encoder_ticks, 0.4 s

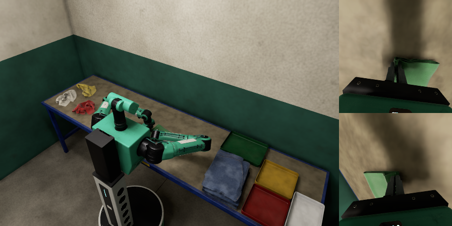R joints 73 28 -104 134 38 -100 29, 414 -86 29, 47 -9 -88, -86 17 -48, 3. L joints 69 40 -88 121 65 -86 -20, 472 126 27, 11 -2 -99, 98 -19 11, 7. Torso joints 604. Base. Camera -679 -877 1470, 64 44 -63, 57 -82 0
2873,2367,868,3572,2486,911,2376,3,2838,2504,1047,3425,2784,1067,1823,7,604,0,0,2048

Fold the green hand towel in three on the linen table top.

2877,2368,872,3575,2492,909,2375,6,2840,2506,1048,3431,2781,1065,1827,4,604,0,0,2048
